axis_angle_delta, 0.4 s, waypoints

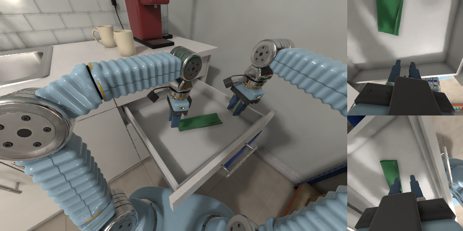R 460 -176 770, 6 9 -99, -89 -46 -10, 28. L 365 66 756, -5 13 -99, -91 -40 -1, 26. Camera 54 13 1091, 71 12 -69, 17 -99 0

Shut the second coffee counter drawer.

right position: -8.9 -4.1 0.3; rotation: 0.72 -0.53 0.46 14.6; gripper: 3.1
left position: -4.5 3.6 2.5; rotation: 0.51 0.84 0.21 0.5
